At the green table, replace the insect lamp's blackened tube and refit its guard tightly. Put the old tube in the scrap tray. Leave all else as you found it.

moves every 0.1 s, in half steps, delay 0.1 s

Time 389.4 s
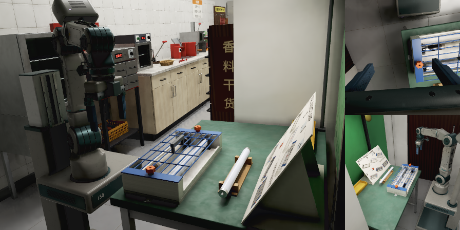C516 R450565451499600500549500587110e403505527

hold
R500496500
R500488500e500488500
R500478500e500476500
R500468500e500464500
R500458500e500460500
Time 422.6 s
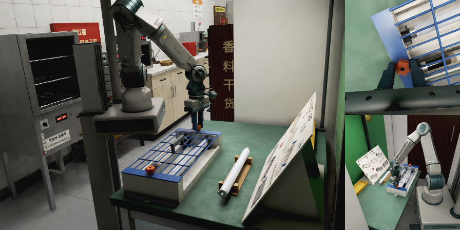C516 R519604545500600500450500413028e458485527

R500494500500472500500
hold
hold
R500496500500518500516
R500498500500540500500e506490511
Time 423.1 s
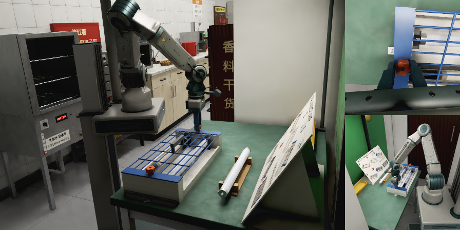C516 R519604545500600500470500405028e457485527

R499500502498576499500
R499502502498606499500
R499500502498620499500e525468540
R498500499500622500500
R498500499501622498500
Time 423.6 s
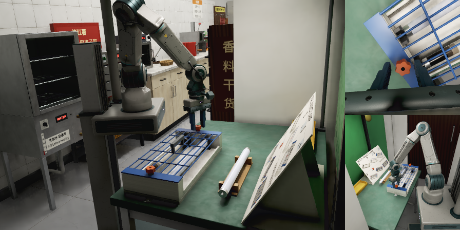C516 R519604545500600500415500448044e461480533

R500498500499622497500
R500498500498622499500
R500500500500622500500
R501500498500622500500
R500500500498622499500e525484535
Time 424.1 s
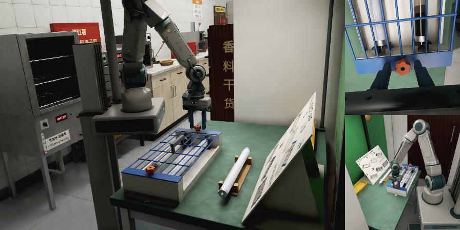C516 R519605545500600500422500563044e471472547

R500498500499622497500
R498500499501624498500
R500500500501622498500
R502500501500622500500
R499500502500622500500
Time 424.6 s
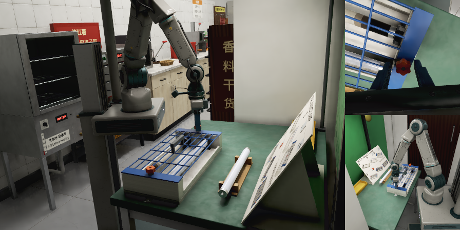C516 R519605545500600500523500597044e477469556

R500500500500622500500
R500500500501622498500
R500500500501622498500
R500500500500622500500e518496524
R500498500500622500500
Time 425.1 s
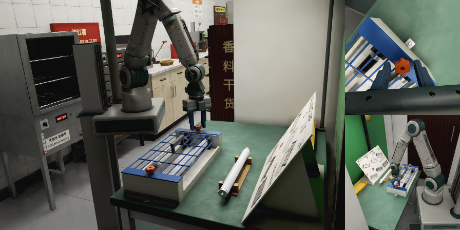C516 R518605545500600500595500533044e482467563

R500500500500622500500
R500500500500622500500
R500500500501622498500
R500500500501622498500
R499500502500620500500
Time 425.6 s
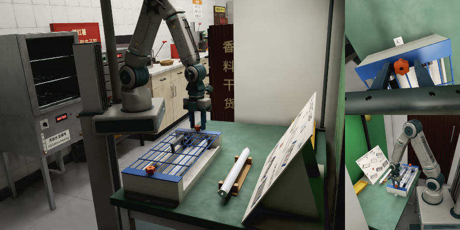C516 R518605544500600500562500422044e488467571

R502500501500620500500e520502525
R500500500500622500500
R498500499500618500500
R499502502500590500500
R502502501500558500477
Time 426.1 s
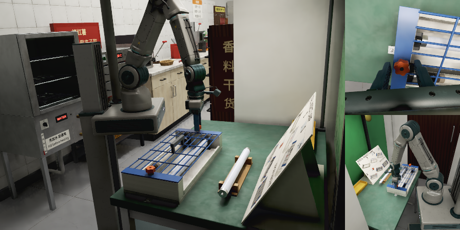C516 R518605544500600500461500408044e493468578

R501500498500530500500
R501498498500506500500
R500498500500456500500
R500498500500408500500
R500498500500384500500e473494470
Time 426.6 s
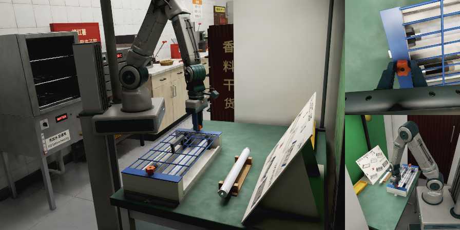C516 R518605544500600500463500407028e493468577

R498498499498378499490
R498496499498378499500
R499496497497380501500
R499496497497380501500
R499496497497380501500e477498472
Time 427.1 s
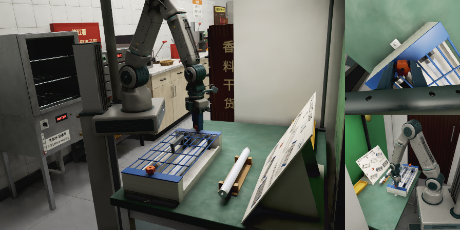C516 R518605545500600500566501425028e487467570

R499496497498378499500
R500494496500378500500
R501494496499380502500
R501494496497380501500
R501494496498380499500
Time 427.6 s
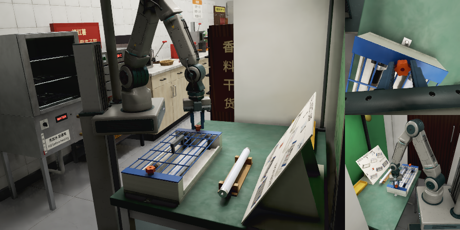C516 R518605545500600501597500525028e482467562

R501494496500380500500
R501494496499380502500e475504471
R501494496497378501500
R501494496500378500500
R503494497500380500500
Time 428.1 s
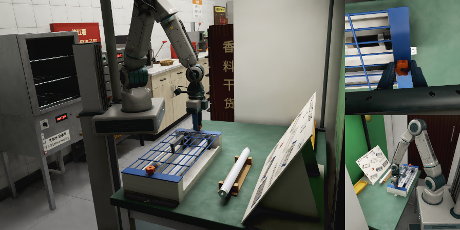C516 R518605545500600501521499598028e476469554

R503494497499380502500e472508468
R503492499499378502500
R503492499500378500500
R503492499500380500500e468514460
R503492499500380500500
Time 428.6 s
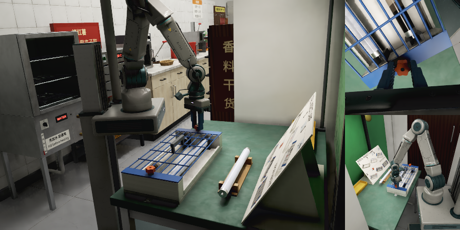C516 R518605545500600500422499563028e469473545

R502492501502380501500
R502492501502378501500
R502492501502378501500e465528457
R500492500501380503500e464532454
R499498502501388503500
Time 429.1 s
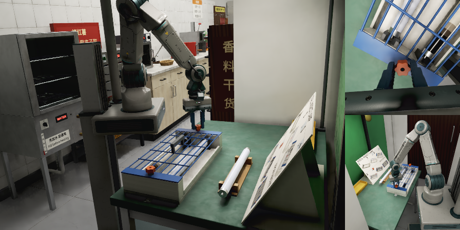C516 R519604545500600500405500469028e463478536

R499502502502428501500
hold
R499500502500496500500
hold
R500498500
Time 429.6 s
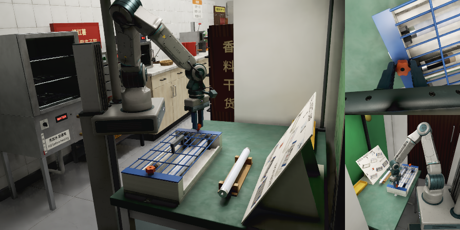C516 R519603545500600500434500425028e459482530

R498484499
R500468500500506500500
R513460494500538500500
R532460484500572500500
R563474469500590500500
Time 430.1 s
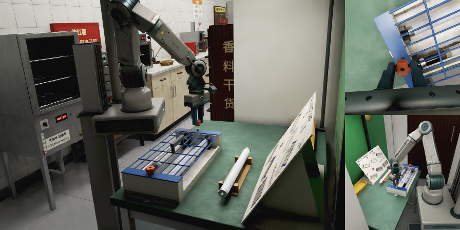C516 R521597544500600500421500438028e458477535

R588488455498594499500e561512498
R599500448498594499500
R599508448499594497500
R588530455499594497500
R573558462499592497500
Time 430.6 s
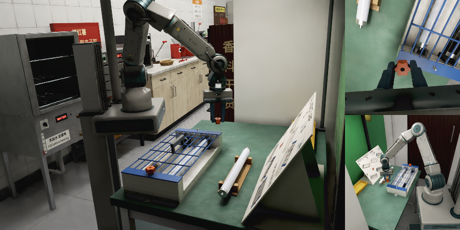C516 R544596532500600501402499519028e477484534

R546588475498592499500
R522602487496592499500
R506598496496580499500e560540500
R500582500499562497500
R498556499501536498500
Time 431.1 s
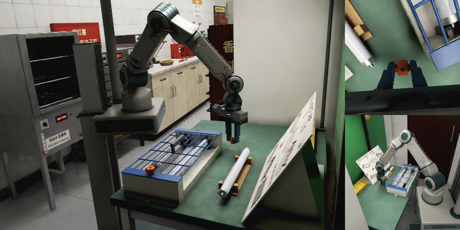C516 R552619527499600500444500583028e495495533

R498532499500514500500
R497512501
hold
hold
R499500502500500500516
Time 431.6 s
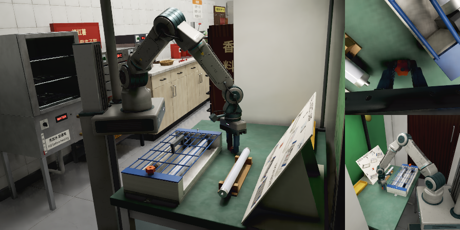C516 R552625527500600500454500589028e497497533

hold
R500498500
hold
hold
hold
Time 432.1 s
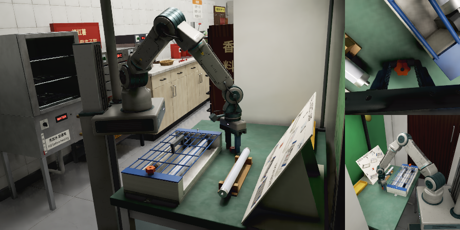C516 R552625527500600500454500589044e497497533

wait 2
R498458499500524500500
R496416499500552500500
R493398495501580498500
R487406489501600498506
R476416478500610500500
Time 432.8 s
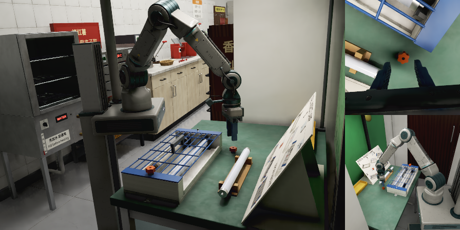C516 R550606526500600500505500600050e491484542

R467422470500612500500e466450543
R455436457500612500500
R444454444501612498500
R439474440501610498500
R436486437500610500500
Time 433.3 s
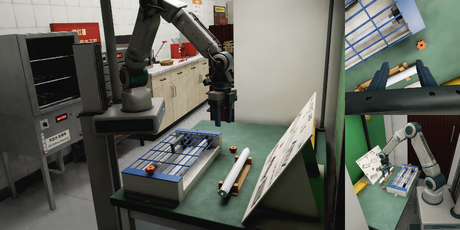C516 R538592514500600500588500548050e483474550

R433494434502610501500
R433498434500612500500e488498493
R433500434500612500500
R433498434500610500500
R433498434500610500500
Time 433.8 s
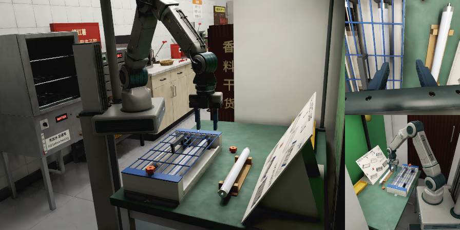C516 R520591497500600501587501450050e480473549

R433498435498612499500
R433498435498612499500
R435498434500610500500
R433500434500610500500e500518477
R433500434500610500500e499520474
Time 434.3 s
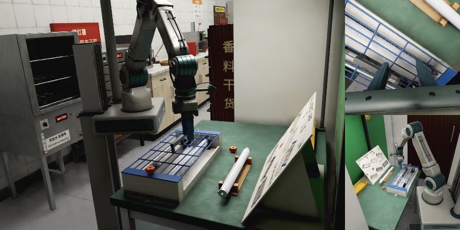C516 R503591479500600501503501400050e481476545

R433498434498612499500e504522474
R433498435500612500500
R433498435500610500500
R433500434500610500500
R435504434498612499500
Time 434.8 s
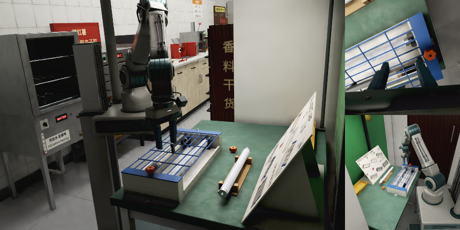C516 R485590462500600501416500445050e483484537

R439510440500606500500
R461514461500574500500e522538472
R484516485500540500500e528528487
R501510498498516499500
R502504501
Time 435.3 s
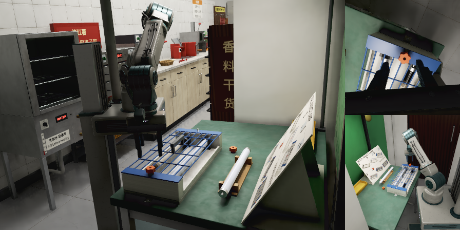C516 R476594453500600500400500501050e487492531

hold
hold
hold
hold
R494536504500500500492e520522493
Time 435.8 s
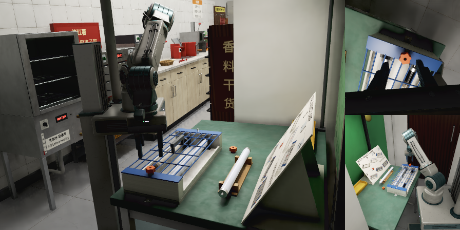C516 R476594453500600500400500500050e487492531

R491570507e524538483
R493570506
R497544501499500502495
R499520502
R502508501500500500500
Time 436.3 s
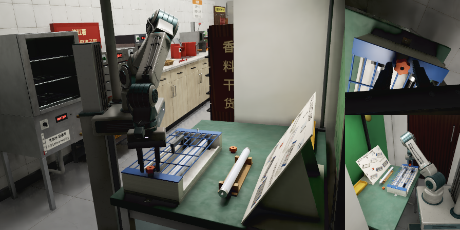C516 R475607455499600500400499501037e491499527

R500502500
hold
hold
R500500500500500500483
hold
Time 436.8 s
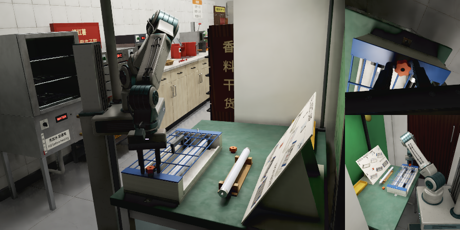C516 R475607455500600500400500501035e491499527

hold
hold
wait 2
R500500500500452500500
R499500502500402500500
R499500502499380502500
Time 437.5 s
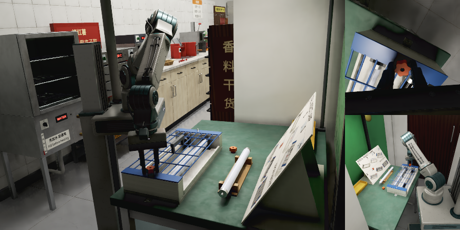C516 R475607455500600500406500467028e488498527

R499500502499380502500
R497500501499380502500
R497500501500380500500e454484491
R497500501500378500500
R497500501499378502500
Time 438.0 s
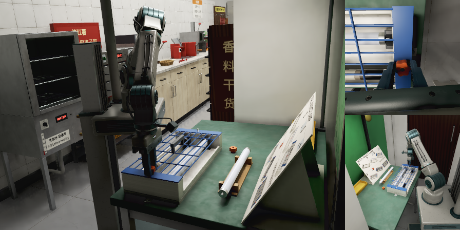C516 R475607455500600500475500403028e480494525

R497500501499380502500
R497500501499380502500
R497500501500380500500e453494493
R497500501500380500500
R497500501502380501500
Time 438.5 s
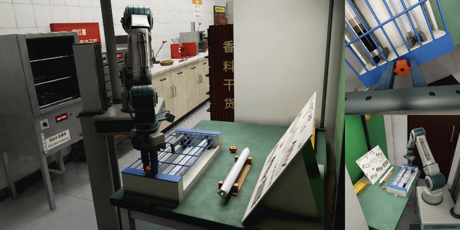C516 R475607455500600500582500443028e467492523

R497500501501380503500
R497500501499380502500
R496500500499378502500e454502491
R496500500501378503500
R496502500501380503500
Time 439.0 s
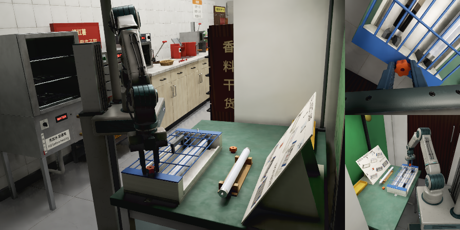C516 R475607455501600500588500547028e455492521

R496502500501380503500
R496502500501380503500
R496502500501380503500e456512492
R496502500499380502500
R496502500499380502500
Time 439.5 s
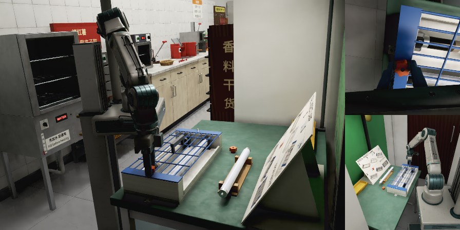C516 R475607455500600500498500600028e445495519

R495502502501378503500
R495504502501378503500
R495504502502380501500
R495504502502380501500e459524490
R495504502501380503500
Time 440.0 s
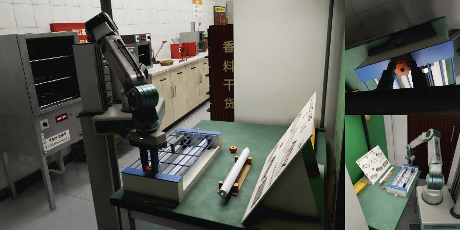C516 R475606454501600500410501544028e435499517

R495504502503380503500
R495504502503388503500e465528491
R495504502501428503500
R495504502501472503500
hold
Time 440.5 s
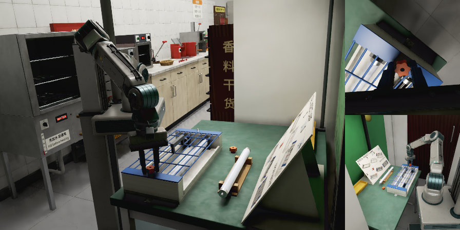C516 R476606454501600500405500469028e428504515

hold
R497502503501520503516
R499500502502542501500
R499500502500576500500
R502498501499606502500
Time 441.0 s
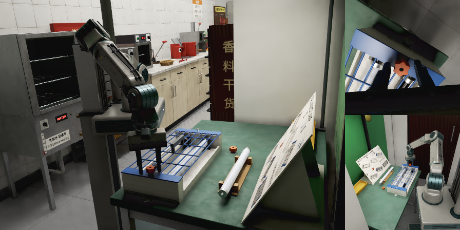C516 R475606454501600500400501498044e431502516

R502498501499620502500
R502500501498622499500e536480507
R500500500498622499500
R500500500498622499500
R500498500498622499500
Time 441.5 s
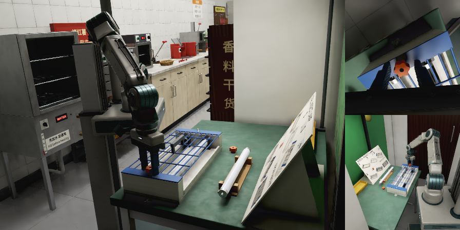C516 R475606455500600500444500583044e439497518

R499500502500622500500
R498500499500624500500
R501498498500624500500e534490507
R500498500498622499500
R499500502498622499500
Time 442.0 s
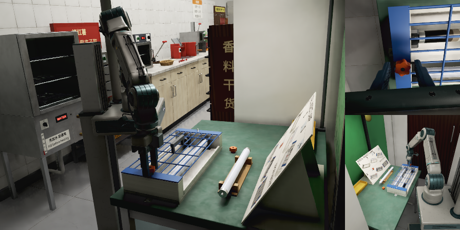C516 R475606455500600500559500581044e451493520

R502500501501622498500
R503500499501622498500
R498500499500622500500
R499500502498622499500
R502500501498622499500
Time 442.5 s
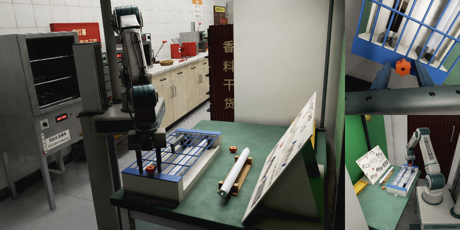C516 R475607455500600500598500482044e463491522

R500500500500622500500
R500500500501622498500e535504505
R500500500501622498500
R497500501500622500500
R502500501500622500500
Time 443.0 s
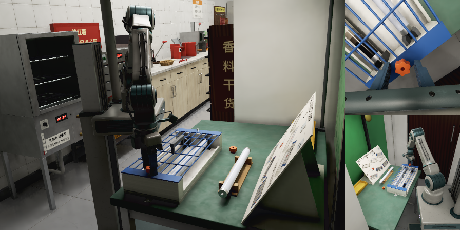C516 R475607455500600500538500407044e471492524

R502500501500622500500
R500500500500622500500
R500500500500622500500e536510507
R500500500498622499500
R497500501500622500500
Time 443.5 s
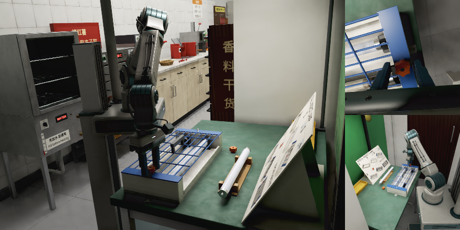C516 R475607455500600500425500434044e484495526

R500502500501616498500
R503500499500590500500
R500500500500560500476
R500500500500532500500
R500500500500506500500
